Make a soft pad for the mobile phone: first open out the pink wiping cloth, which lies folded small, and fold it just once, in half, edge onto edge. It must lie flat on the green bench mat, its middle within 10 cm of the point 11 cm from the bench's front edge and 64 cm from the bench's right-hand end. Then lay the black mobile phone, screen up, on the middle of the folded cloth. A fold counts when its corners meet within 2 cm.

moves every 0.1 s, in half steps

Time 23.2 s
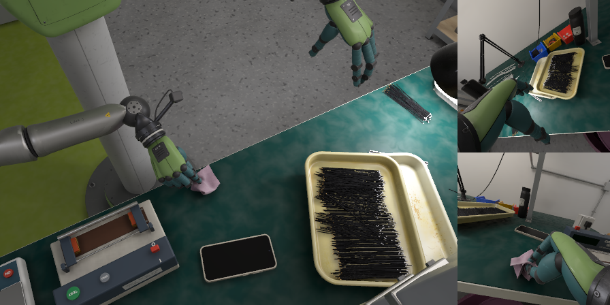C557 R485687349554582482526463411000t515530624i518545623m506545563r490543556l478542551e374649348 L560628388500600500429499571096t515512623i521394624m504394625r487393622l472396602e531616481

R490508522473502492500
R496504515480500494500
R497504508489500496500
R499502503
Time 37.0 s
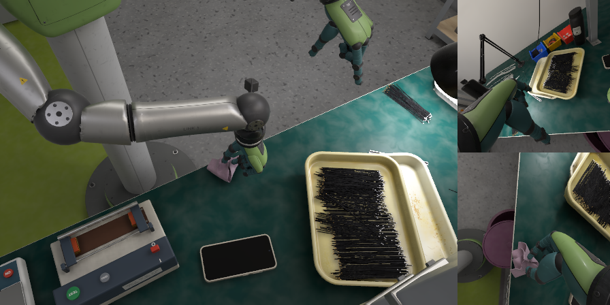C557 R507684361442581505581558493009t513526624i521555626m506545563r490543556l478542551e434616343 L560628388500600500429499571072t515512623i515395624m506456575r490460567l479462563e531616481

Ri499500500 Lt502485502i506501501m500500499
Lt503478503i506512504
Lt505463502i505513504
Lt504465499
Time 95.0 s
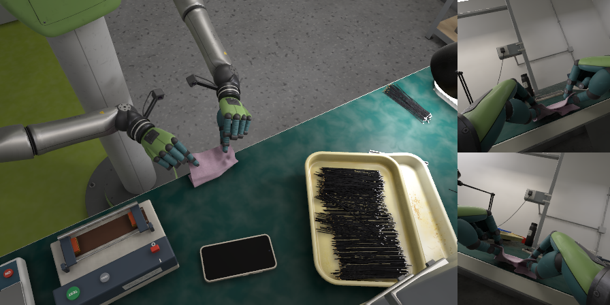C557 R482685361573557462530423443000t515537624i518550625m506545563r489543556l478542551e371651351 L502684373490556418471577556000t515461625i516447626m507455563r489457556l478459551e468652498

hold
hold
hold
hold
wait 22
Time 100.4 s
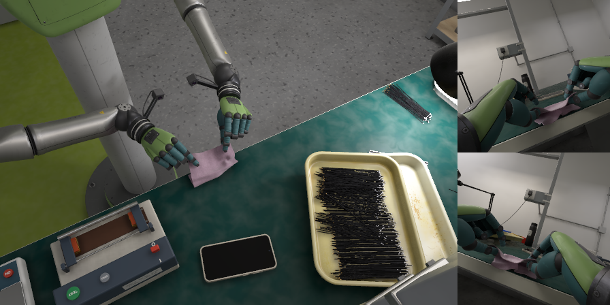C557 R482685361573556462530423443000t515537624i518550625m506545563r489543556l478542551e371651351 L502684373490556418471577556001t514463624i520439626m507455563r489457556l478459551e468652499

L504498505i501498500
Li500498500
hold
hold
L500502496t501499501i496499500m500502511r501503510l501502509
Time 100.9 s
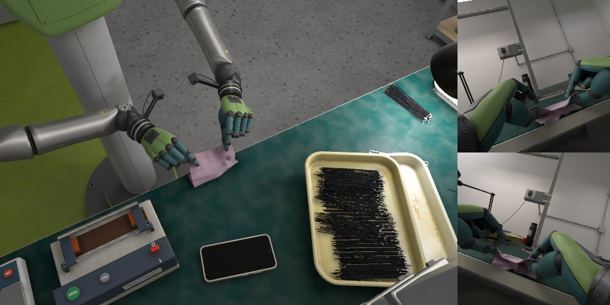C557 R482685361573557462530423443000t515537624i518550625m506545563r489543556l478542551e371651351 L503684374490556418471577556002t514463624i521437626m507455563r489457556l478459551e469651499

L501506493t501497501i495502500
L500506491t501496500i496503500
L500506491t500494500i498505500l500500502
Lt500494500i500506500
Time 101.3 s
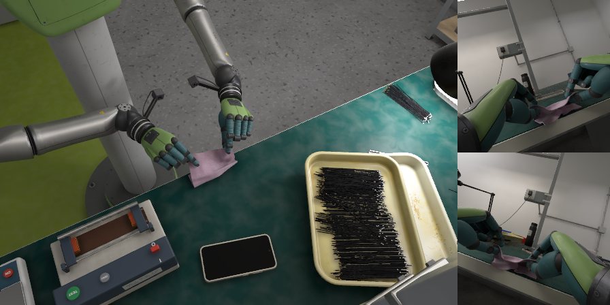C557 R482685361573557462530423443000t515537624i518550625m506545563r489543556l478542551e371651351 L503685373490556418470577556000t515460625i516439626m507457574r490460566l479461559e469652497

Lt500495500i501506500
Lt500495500i501506500
Li501508499
Li501509498
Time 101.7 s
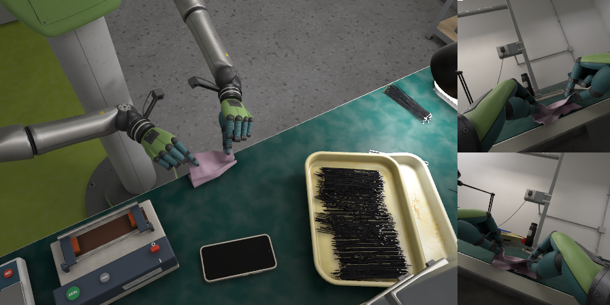C557 R482685361573557462530423443000t515537624i518550625m506545563r489543556l478542551e371651351 L503685372490556418471577556000t515458626i516442627m507456574r490460566l479461560e469652497

Li501507498
Lt500489497i501509497r500500499
Lt501485495i502513495m500500497r500500497l500500497
Lt501483495i502515495l501500497
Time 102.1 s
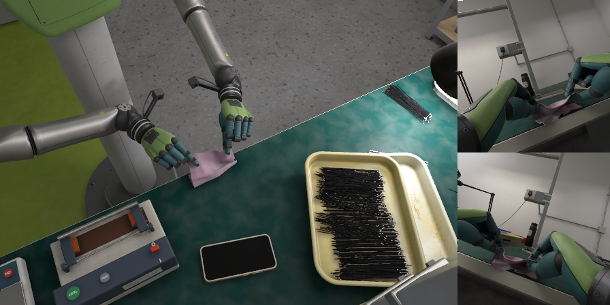C557 R482685361573557462530423443000t515537624i518550625m506545563r489543556l478542551e371651351 L503685372490556418471577556000t515457626i516444627m507456572r491460564l479461558e469652497

Lm500500497r500500497
Lm500500497r500500497l501499498
Lm500500497l500500498
Lm500500497r500500497l500500498
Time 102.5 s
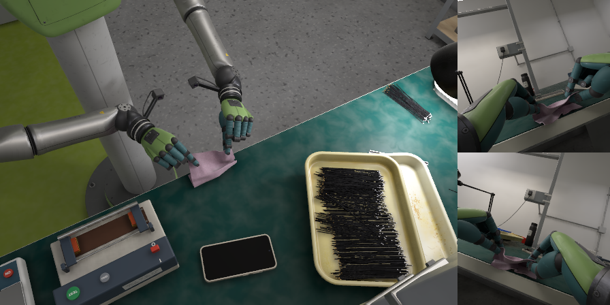C557 R482685361573557462530423443000t515537624i518550625m506545563r489543556l478542551e371651351 L503685372490556418471577556000t515457626i516444627m506455569r491460561l479460555e469652497

Lm500500497l500500498
Lm500500497r499500497l500499498
Lm500500497l500499498
Lm500500497r500499498l500499498
Lm500500497
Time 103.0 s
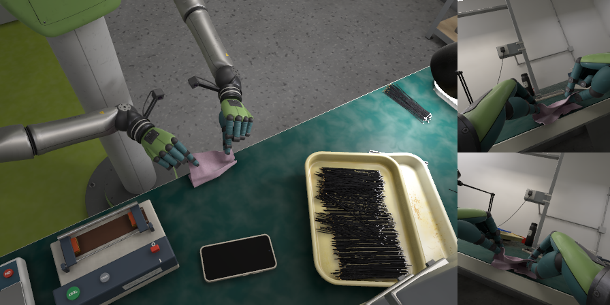C557 R482685361573557462530423443000t515537624i518550625m506545563r489543556l478542551e371651351 L503685372490556418471577556000t515457626i516444627m506455566r490460558l479459552e469652497

Lm500500497r500499499l500499499
Lr499499499
hold
Lr500498499
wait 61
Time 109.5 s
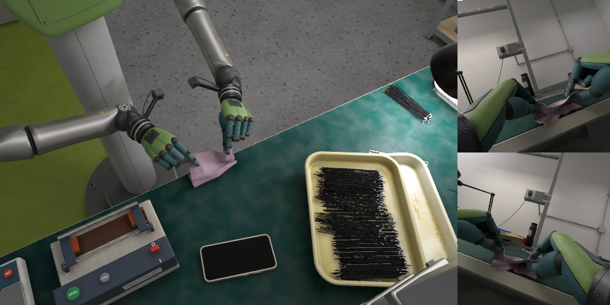C557 R482685361573557462530423443000t515537624i518550625m506545563r489543556l478542551e371651351 L503685372490556418471577556000t515457626i516444627m506455563r490457556l478458551e469652497

R501492497507500506500 L502490495509500505500
R503484492515500509500 L505478491517500508500
R505476487524500514500e492488477 L505466487525500513500
R505472482530500518500e494484472 L504458483529500516500
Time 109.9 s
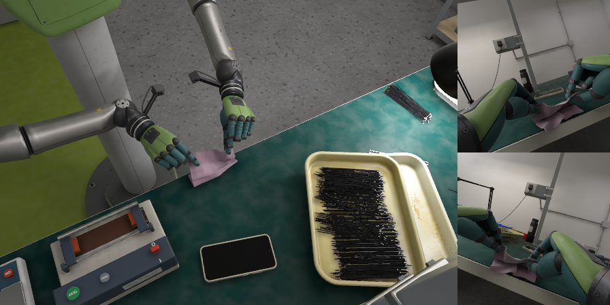C557 R482682360570564468534432435000t515537624i518550625m506545563r489543556l478542551e370649348 L503681371486565425466568565000t515457626i516444627m506455563r490457556l478458551e482647501

R506470484532500519500e495486474 L504456483531500517500
R505466482532500519500e499486474 L504456485533498516500
R506468480530500519500e506484473 L509462485533498516500i503515495e646396455
R506468480530502519500e512482473 L509464485535498515500e612408446
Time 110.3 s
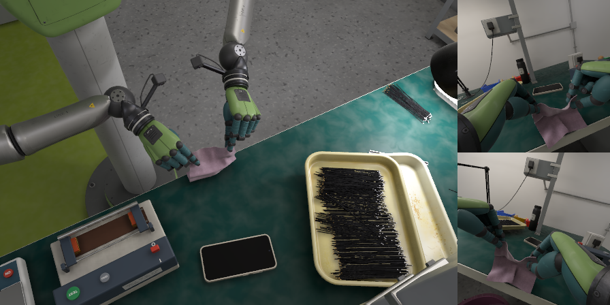C557 R483676356559579485542454421000t515537624i518550625m506545563r489543556l478542551e369646342 L504672367478578442458547578000t515457626i516444627m506455563r490457556l478458551e518627496

R507468482530502519500 L506466484535500515500e585420445
R505466482530500519500 L504464485535500515500
R505468482530500519500 L502462486535500515500
R504468483530500519500 L502462486534500513500
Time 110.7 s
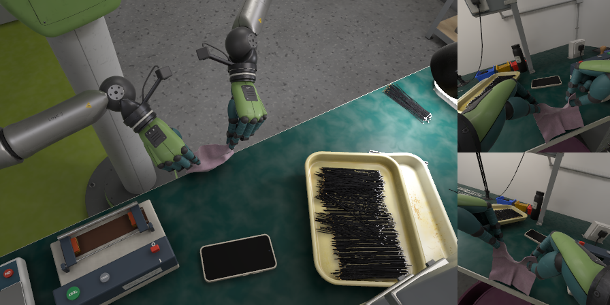C557 R484670353548588504545479413000t515537624i518549625m506545563r489543556l478542551e373642336 L505665365470588463454520586000t516457626i517443627m506455563r490457556l478458551e533611485

R503472488525500517500 L501468487529500511500
R503480492519500513500 L500476489522500510500
R503488497 L500486496
R501496497503500503500
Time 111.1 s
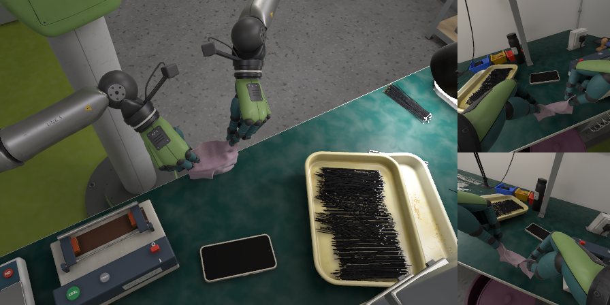C557 R485665352539590516546496411000t515537624i518549625m506545563r489543556l478542551e376639333 L506660364464591478453503588000t516457626i517443627m506455563r490457556l478458551e538605477

hold
hold
hold
hold
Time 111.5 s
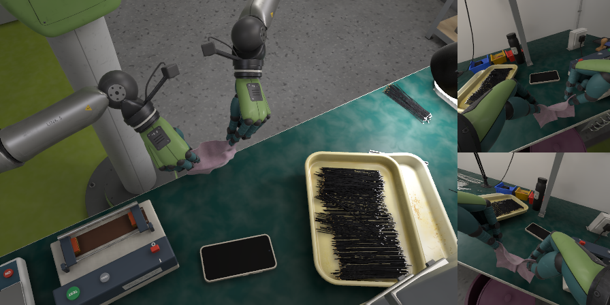C557 R485665352539591517546497411000t515537624i518549625m506545563r489543556l478542551e376639333 L505660364464591478453503588000t516457626i517443627m506455563r490457556l478458551e538605477

hold
hold
hold
hold
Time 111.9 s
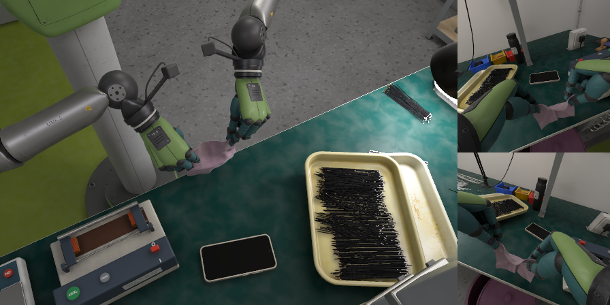C557 R485665352539591517546497411000t515537624i518549625m506545563r489543556l478542551e376639333 L505660364464591477453503588000t516457626i517443627m506455563r490457556l478458551e538605477

hold
hold
hold
hold
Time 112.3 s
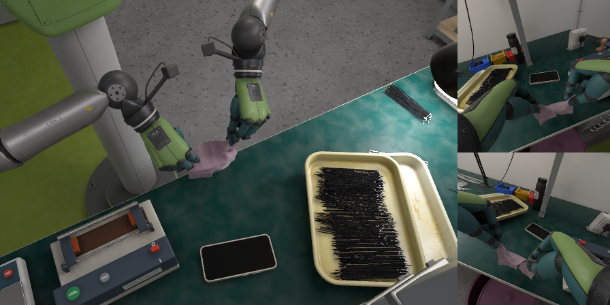C557 R485665352539591517546497411000t515537624i518549625m506545563r489543556l478542551e376639333 L505660364464591477453503588000t516457626i517443627m506455563r490457556l478458551e538605477

hold
hold
hold
hold
